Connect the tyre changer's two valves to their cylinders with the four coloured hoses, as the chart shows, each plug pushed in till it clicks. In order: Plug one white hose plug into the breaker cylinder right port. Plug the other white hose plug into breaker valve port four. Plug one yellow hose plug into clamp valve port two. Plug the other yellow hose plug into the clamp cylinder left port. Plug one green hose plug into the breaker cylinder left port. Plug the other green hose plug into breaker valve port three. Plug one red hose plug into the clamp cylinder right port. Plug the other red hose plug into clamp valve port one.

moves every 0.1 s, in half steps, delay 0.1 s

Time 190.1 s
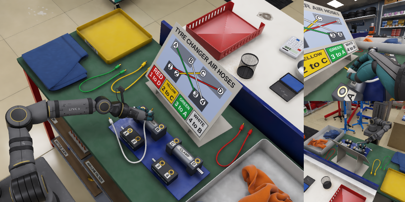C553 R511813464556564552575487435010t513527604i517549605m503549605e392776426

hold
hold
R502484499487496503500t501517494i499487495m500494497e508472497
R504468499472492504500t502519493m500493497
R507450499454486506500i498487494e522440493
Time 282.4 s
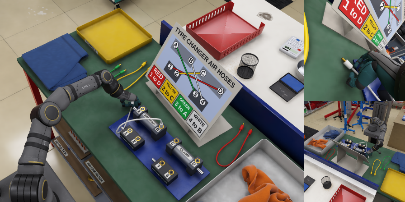C553 R491833485507599492598492484010t514524590i515555591m505536563e417769428

hold
hold
Rt500505500i500495500
hold
Ri500495500
Ri501495500
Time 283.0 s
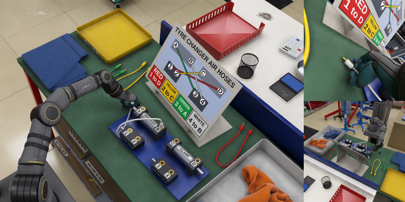C553 R491833485507599492598492484003t514528590i515551592m505536563e417769428

Ri500495500
Rt500501500i500495500
Rt500503500i500495500
Ri501495499
Rt500504500i501495499
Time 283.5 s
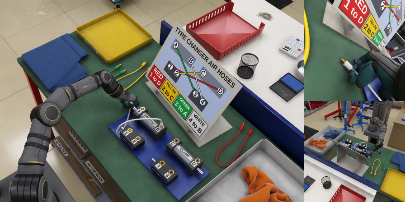C553 R491833485507599492598492484000t514530591i516545593m505536563e417769428

Rt500505499i501494498
Rt500501499i500498499
Rt501504498i501495497m500500499
Rt501507496i501493495m500500497
Rt501508496i502492495
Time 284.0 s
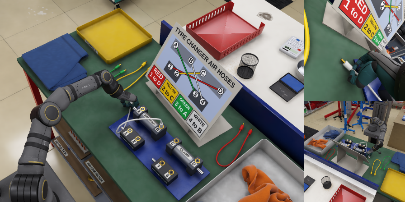C553 R491833485507599492598492484000t514530591i516545593m505536561e417769428

Rm500500497
Rm500500497
hold
Rt499507497i496494496m500500497
Rt499505498i495496497
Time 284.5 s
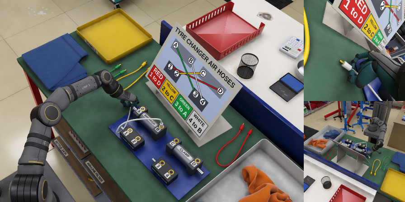C553 R491833485507599492598492484000t516529591i521544592m505537557e417769428

Rm500500498
Rt500504498m500501499
hold
R500492500
R500484503t501505498
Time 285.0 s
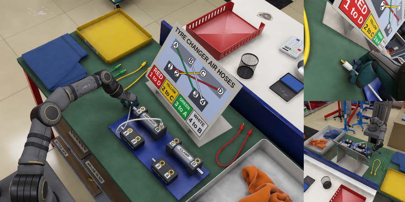C553 R491833485507599492598492484000t514530591i516544592m505537555e417769428

R489476506503500495500
R478470507510498490500
R462472507515498483500i501495497
R450474504518498481500
R446474499518500478500
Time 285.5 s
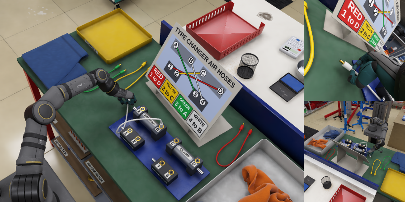C553 R486828487514599498598486485000t514530591i516544592m505537555e409765427

R451474496516500475500t501506498m500500499
R455470492512502473500e425492483
R460468488506504472500i501494497
R463464486505506471500
R466458483502508470500t501506497m500500499
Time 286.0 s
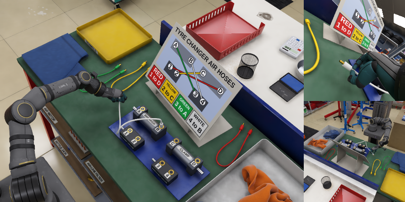C553 R478823486529596505594472482000t514530591i516545593m505537554e397763424

R472458484500508472500t501507497
R479462486500506477500i502493496
R487474490500504484500t501508496
R495484494i501492495
hold
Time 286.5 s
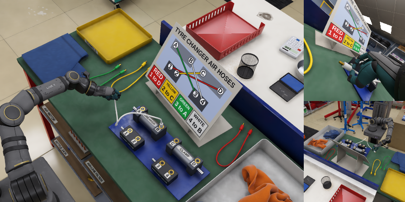C553 R474816483544590505588458478000t515530591i519545593m505537553e387765422

hold
hold
hold
hold
hold
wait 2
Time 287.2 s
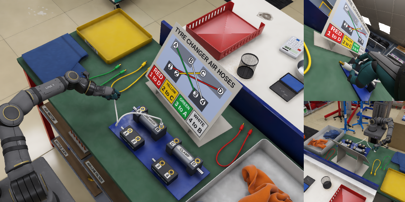C553 R474816483545589505588457478000t515530591i518545593m505537553e386765422

hold
hold
hold
hold
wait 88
R501492494496504495500
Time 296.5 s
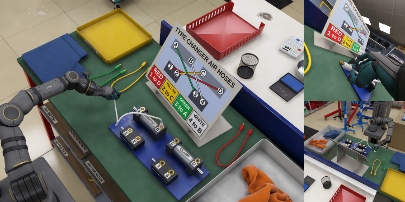C553 R474816483545589505588457478000t515530591i518545593m505537553e386765422

R500482490491508489500
R496468482487514480500
R494456477482518474500
R493450472479522471500e497520505
R492450471478522469500e502514506
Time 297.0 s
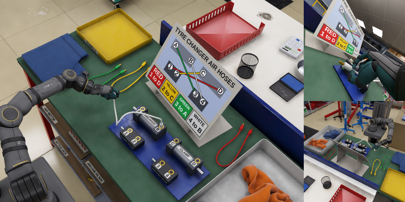C553 R474811480554584495581447475000t515530591i518545593m505537553e385768422

R491454469477524467500e508510507
R491458469475522469500
R494464469472520474500e511512507
R498468471465514482500
R502470470460512491500
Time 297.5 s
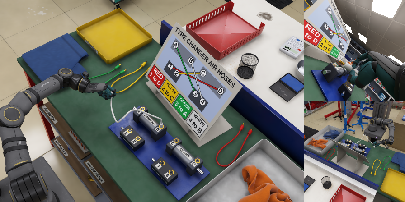C553 R472802474567570473565428476000t515530591i518545593m505537553e386770423

R502470470456508496500
R502472470454506500500
R504474469453506502500
R504476469454506503500
R505478468454506503500
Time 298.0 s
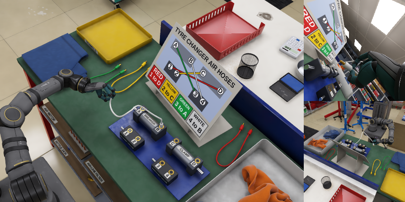C553 R472796467566556449563422497000t515530591i518545593m505537553e386770423

R505480468454506503500
R505482468453506502500
R505484468453506502500
R507488467453506502500
R507490467454506503500
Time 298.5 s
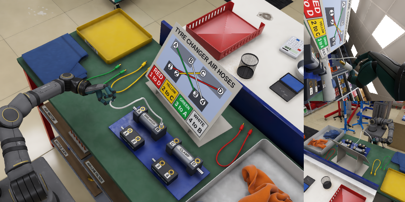C553 R473792461563540433564425516000t515530591i518545593m505537553e385770422

R510494467455504505500e491494495
R510498467457502511500t500506497i498494496
R511500466460498517500t500504498i498496497
R511500466463496524500m500500501
R513500464464496529500m500500502
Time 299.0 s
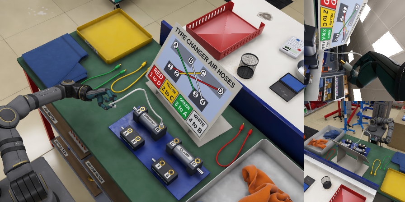C553 R474791454560521423570439538000t514530591i516545592m505537553e381767420

R513498464466494532500i501495497
R514500463468494533500
R516500462468494533500
R516500462468494533500t501505498
R517500464468494533500
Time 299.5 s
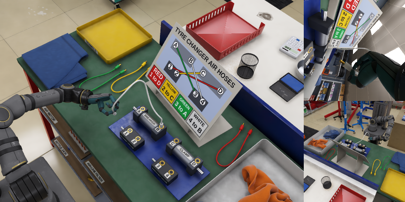C553 R477791447559516421578465551000t514530591i516545592m505537555e380758415

R519500462468494533500
R520502461469494532500
R522502457469494532500i501494497m500500499
R523502459468494533500
R523500459468494533500
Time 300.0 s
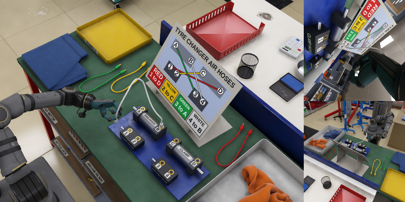C553 R480791440559513420581491559000t514530591i516545592m505537554e382750411

R527500456468494533500t501506498
R530500454471496531500
R538502445480500523500i501494496m500500499
R547502437493506513500t501506497e528476490
R555504431499510506500
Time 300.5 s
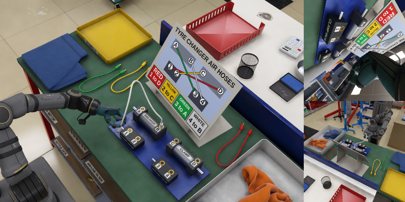C553 R486791430559509420578519559000t514530591i516545593m505537553e387741406

R561506429504512502500
R564508429506512501500
R567508430506512501500i502493496
R569510430506512501500t501507497e535506521
R572512433506512501500i501493496
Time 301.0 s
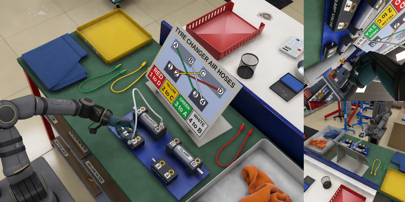C553 R497792418553512416582519554000t515530591i517545593m505537553e391740408

R577514439506512498500
R577516446508510497500
R559512461506508495500i501492495
hold
hold
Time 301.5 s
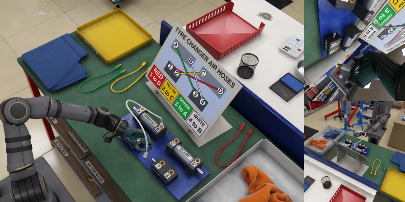C553 R510795407546514412586515548000t514530591i516545592m505537553e400745415

hold
hold
hold
hold
hold
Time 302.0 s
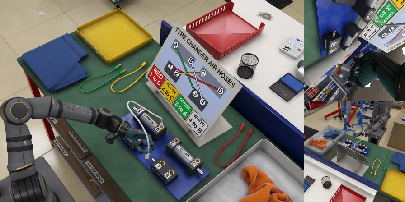C553 R511795406546514412587514548000t514530591i516545592m505537553e400745415

R526506487503504498500
R551512478506506495500
R572518469508510491500
R579520468510510490500e564538533
R572520471508510491500
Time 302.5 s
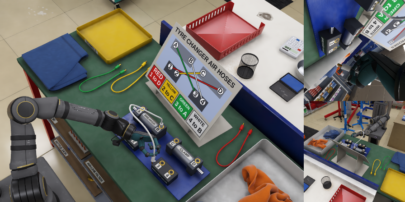C553 R519797403543516411589509544000t514530591i516545592m505537553e407750419

R559518479508506494500
R540512486505504496500
hold
hold
hold
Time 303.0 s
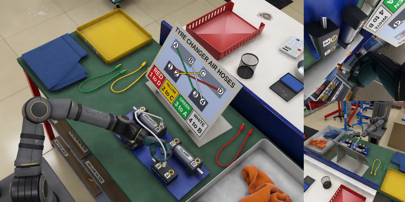C553 R526800400540517410591505542000t514530591i516545592m505537553e414753422

hold
R506500498504498499500
R510502497509498498500
R516504495516498498500
R522510493520496497500
R525514493523496497500
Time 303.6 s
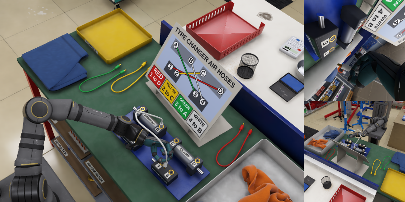C553 R528800400541520411590503543000t514530591i516545592m505537553e414754422

R525518493525494496500
R522520493526494497500
R521522491528494496500
R519526492528494496500
R519526492525494496500
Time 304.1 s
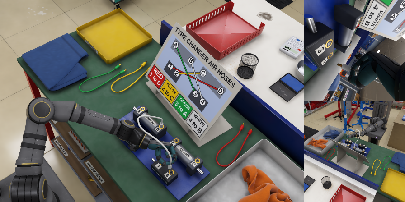C553 R532804399545533417589494545000t514530591i516545592m505537553e416757423

R516526495520496497500
R513522497516496498500
R509514498512498499500
R504508499
hold
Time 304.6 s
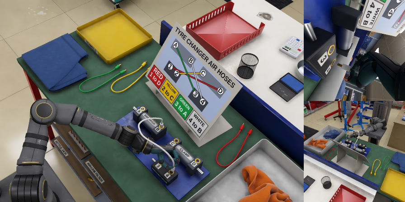C553 R535809398548543423587485546000t514530591i516545592m505537553e416763426

hold
hold
hold
R499504498
R497506500
R497508500
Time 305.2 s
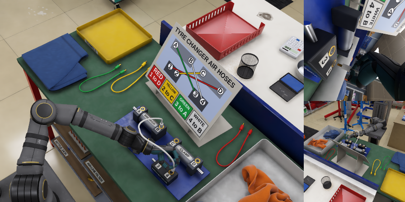C553 R535810398548544424587484546000t514530591i516545592m505537553e416764426

R497508500
R499508498
R499508498
R499508498
hold
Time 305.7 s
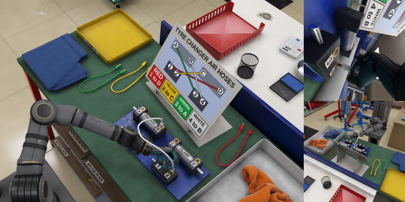C553 R534811398548544424587484546000t514530591i516545592m505537553e416766427

R500506500
R502506499
R503506500
R502506499
hold
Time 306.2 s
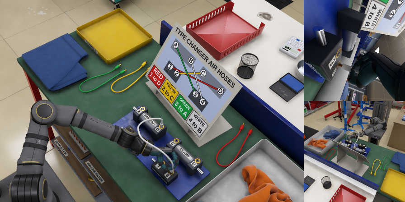C553 R534812398548544424587484546000t514530591i516545592m505537553e416767427

hold
hold
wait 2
R502504499
R502506499
R500508500
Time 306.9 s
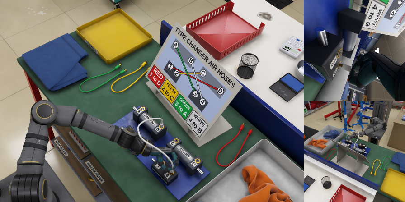C553 R534813398548544424587484546000t514530591i516545592m505537553e416767427

R500510500
R500510500
R503510500
R503510500
R504512499
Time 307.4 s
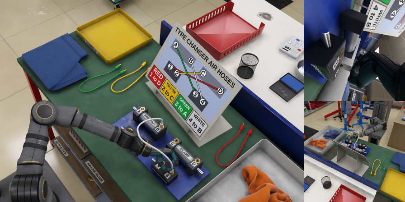C553 R534814398548543424587484546000t514530591i516545592m505537553e416768428

R502514499
R502514499
R502514499
R503514500
R503514500t502507497
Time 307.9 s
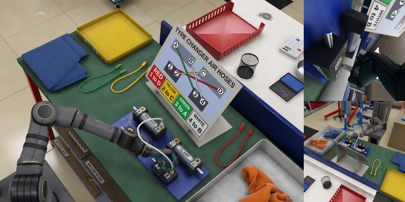C553 R534814398548543424587484546000t513530590i516545592m505537553e416769428

hold
hold
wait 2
R502502499
R502500499
R502496499
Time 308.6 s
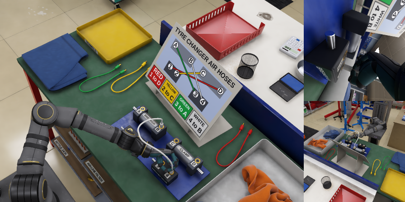C553 R534815398548544424587484546000t513530590i516545592m505537553e416770428

R502494499
R502492499
R502492499t502506497i502493496
Rt502504498i501495497
Rt501505498i500494497
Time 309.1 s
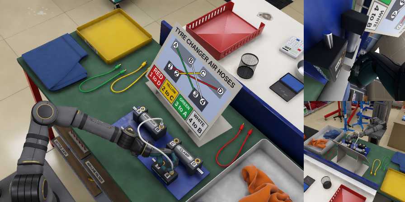C553 R534814398548544424587485546000t514530590i518545592m505537553e415769428

Rt501506498
Ri501493496
Rt502507497
Rt502508496
Ri500492495
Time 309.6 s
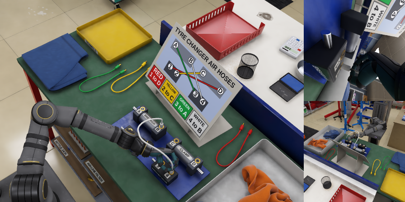C553 R534814398548544424587484546000t514530591i517544593m505537553e415769428

hold
hold
R502500499t501506497i499494495
R502502499t500501498i498500497m500500504
Rt500494501i498508499m500498506
Rt500492501i498512499m500499507
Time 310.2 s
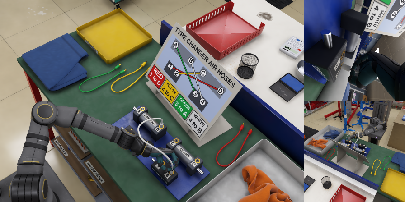C553 R534814398548543424587484546000t514530590i516545592m505537554e416769428

R500502500t500492501i498511500m500500505
Rt500496499m500501504
Rt500499499i499502500m500501503
Rm500501503
hold
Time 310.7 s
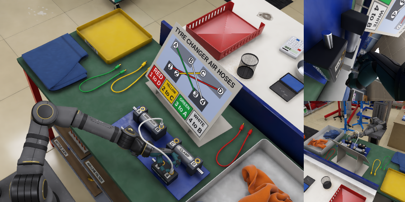C553 R534815398548544424587484546013t514522590i514557591m505536562e416769428

hold
R492498506m499500501
R483498514
R464494519
R450490517m500500499
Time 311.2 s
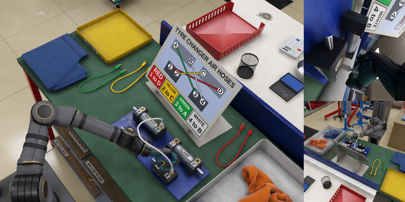C553 R533815399548544424587484546013t514522590i514557591m505537564e415768428

R440486502
R435486485
R433484479503502500500
R430482482507504499500e437462476
R428480493513506500500
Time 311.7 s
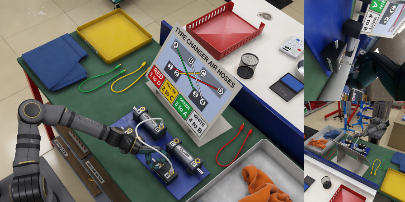C553 R522812400548544424587484546013t514522590i514557591m505537563e404765426

R427478501518510501500
R428478509521512501500
R427478514524512501500
R431478522524512501500
R433478528521510501500
